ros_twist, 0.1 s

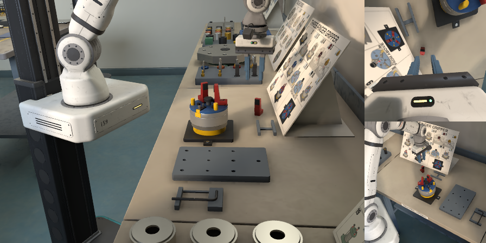R 519 275 134, 0 0 -100, -97 -26 0, 29. Base. Camera 981 -771 468, -53 75 -39, 83 56 -5

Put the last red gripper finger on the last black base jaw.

twist: {linear: {x: 0.018, y: 0.028, z: -0.137}, angular: {x: 0.00, y: -0.03, z: -0.50}}
gripper: {position: 0.029}
cmd_vel: {linear: {x: 0.000, y: 0.000}, angular: {z: 0.00}}
